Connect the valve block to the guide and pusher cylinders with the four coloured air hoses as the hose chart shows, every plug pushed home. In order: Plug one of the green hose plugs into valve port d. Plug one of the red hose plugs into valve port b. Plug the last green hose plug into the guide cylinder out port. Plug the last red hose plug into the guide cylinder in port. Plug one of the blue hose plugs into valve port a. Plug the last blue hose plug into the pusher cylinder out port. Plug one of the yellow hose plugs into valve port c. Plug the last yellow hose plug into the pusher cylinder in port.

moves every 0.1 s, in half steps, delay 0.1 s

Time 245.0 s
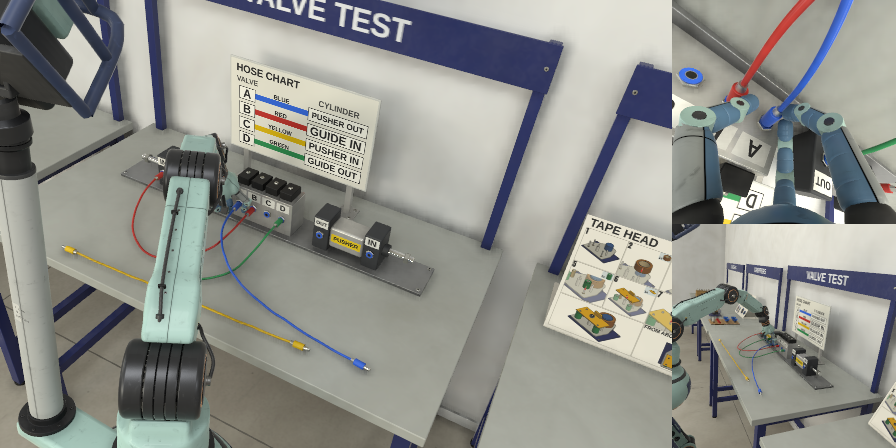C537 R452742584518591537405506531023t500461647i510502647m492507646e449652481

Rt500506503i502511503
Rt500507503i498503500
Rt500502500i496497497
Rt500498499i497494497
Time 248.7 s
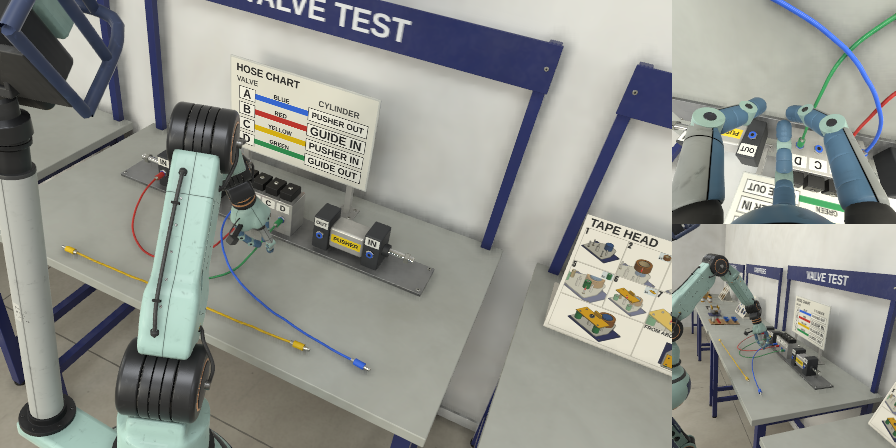C537 R481729530529594519441501581019t500470647i509506647m490506647e461613452

R545504437497528500500
R547506435497528500500
R547508435499528502500
R548506436499528502500
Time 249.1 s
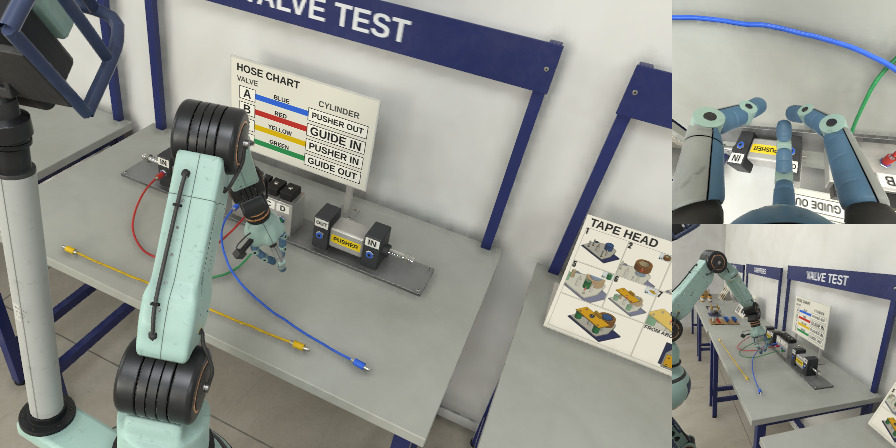C537 R492731515531594512460501592019t500470647i509506647m490506647e465610447

R550504437498530499500
R550506440498530499500
R552506441499528502500
R555508441499528502500
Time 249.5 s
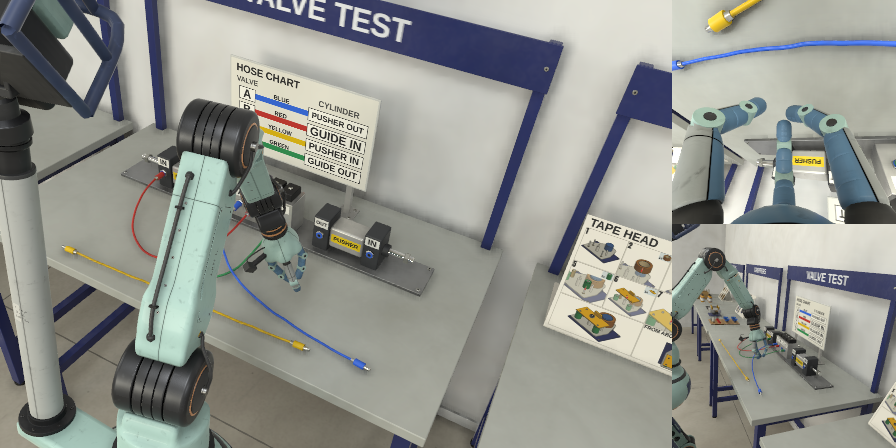C537 R503732502532595505481501598019t500470647i509506647m490506647e469608442

R553512443497528500500
R555512444498530499500
R555514444500530500500
R557514445499528502500
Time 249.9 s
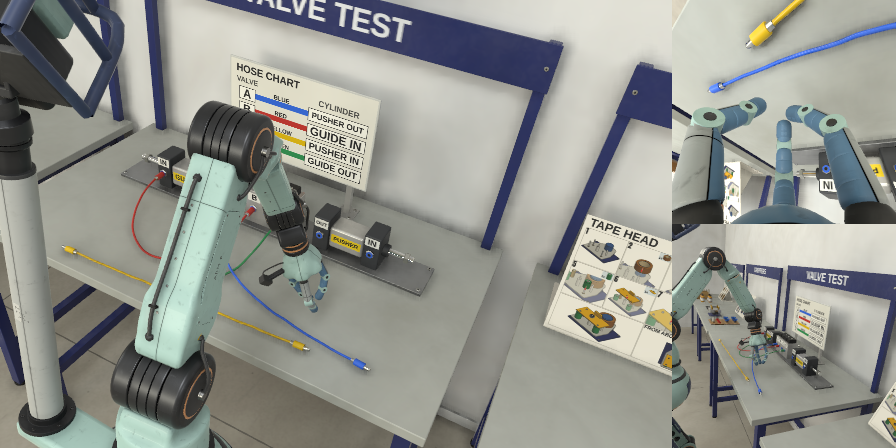C537 R515735489532595498503501600019t500470647i509506647m490506647e474607440

R558514446499528502500
R557514451500528500500
R556518452500528500500
R553532457499524502500
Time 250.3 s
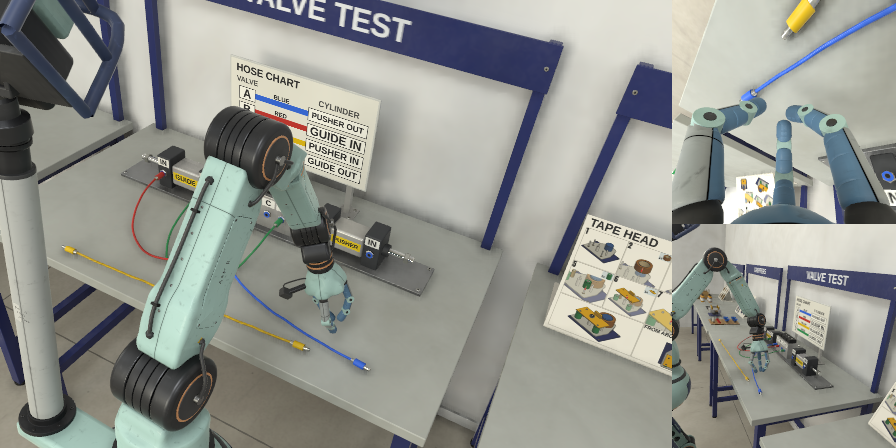C537 R528738478529595491524502597019t500470647i509506647m490506647e481609439

R549544462499522502500
R543544470500518500500
R532538477501514498500
R523528482500510500500
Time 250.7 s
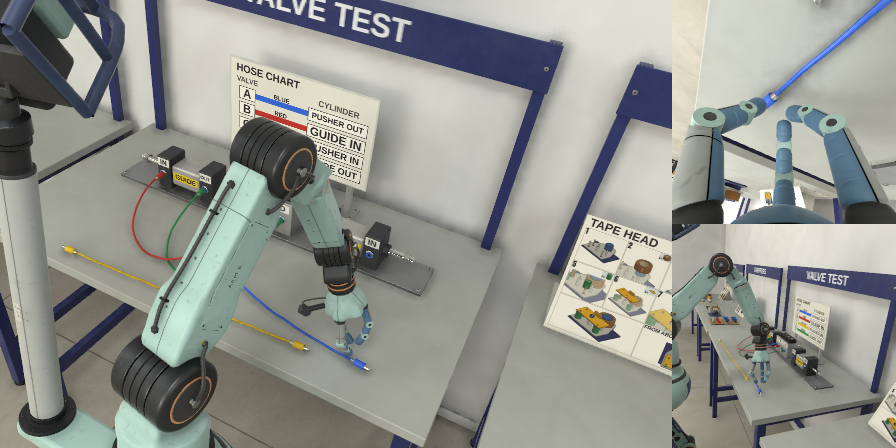C537 R538748471527595487538502593019t500470647i509506647m490506647e490615442

R516518489500508500500
R509510494
hold
R500500500
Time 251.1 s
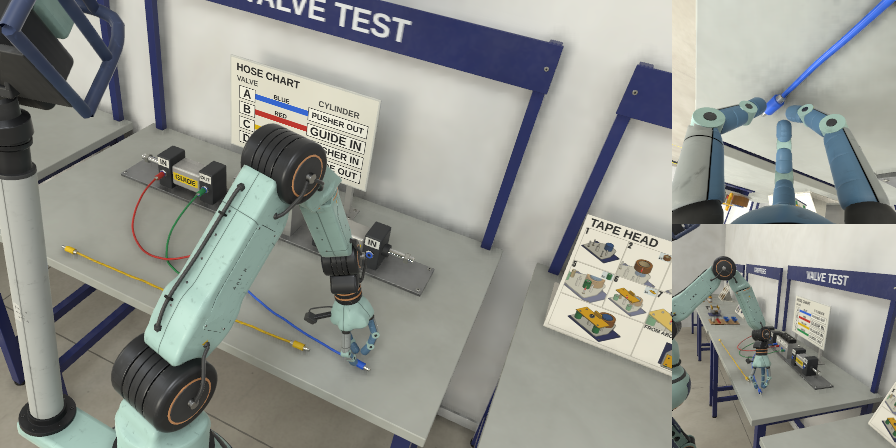C537 R540750469526595486541502591019t500470647i509506647m490506647e493617443

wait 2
R500502500
R501506498
R500510497
R498514499
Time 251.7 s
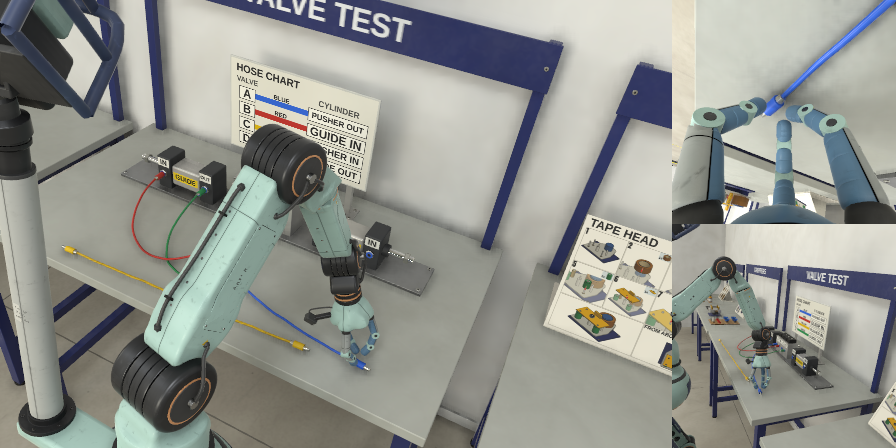C537 R540751469526595486541502591019t500470647i509506647m490506647e493617444

R498514499
R500512500
R500510500
R500508500
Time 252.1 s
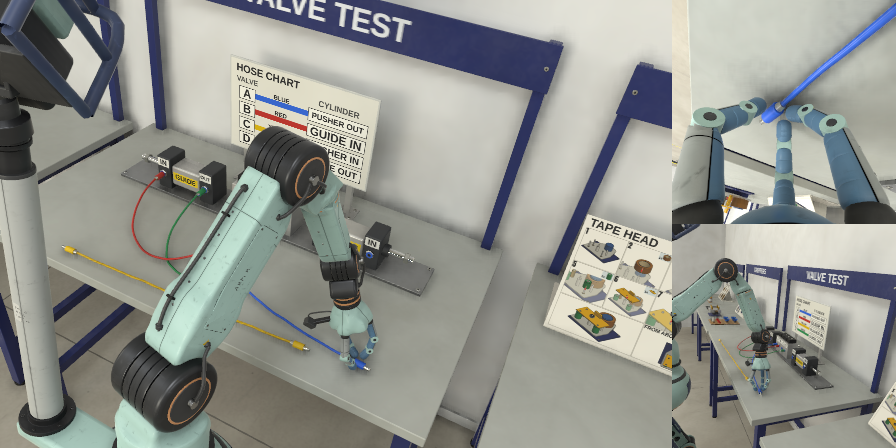C537 R540754469526595486541502591019t500470647i509506647m490506647e494619445

hold
Ri500499500
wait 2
Rt500512501i499499500m506496497
Ri493496496
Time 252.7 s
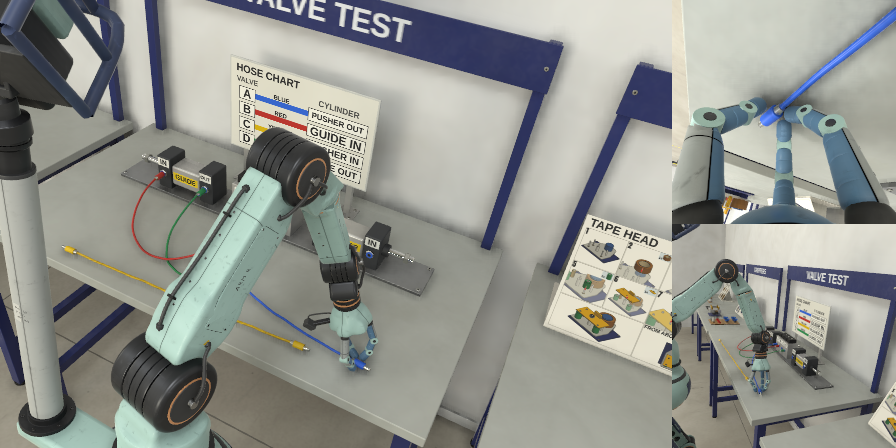C537 R540755469526595486541502591018t500470647i508504646m490506647e494619445

Rt500513500i489494494
Rt500515498i489494493m505497499
R500502500t500517497i494496496m505497498
Rt500519495i497497498
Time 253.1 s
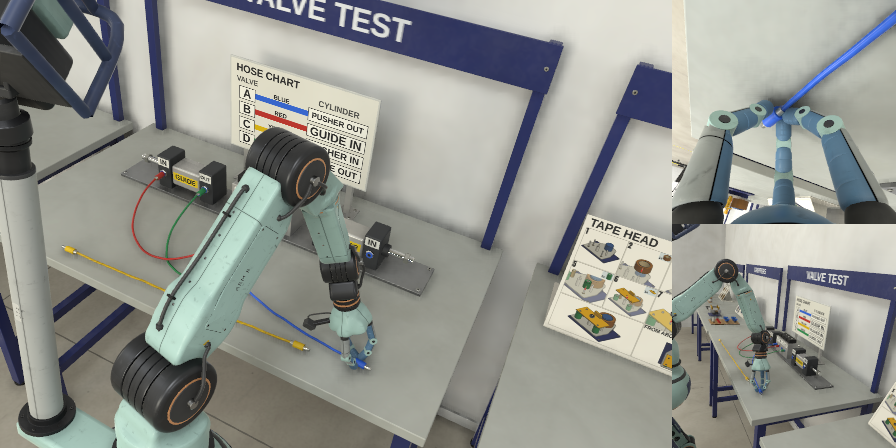C537 R539754468526595486541502591008t500480650i505505645m492505646e494619445

Rt500523490m509494494
Rt500528485i496492496m512490491
Ri495487494m512487490
Rt500526484i493482491m510483490
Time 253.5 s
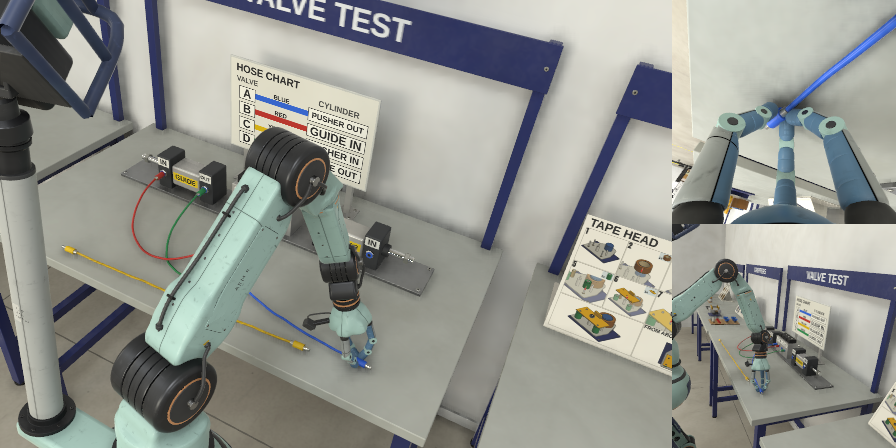C537 R539754468526595486541502591008t500485649i506508646m494509647e494619445

Rt500526484i491481490m509480490
Ri491481490
hold
hold
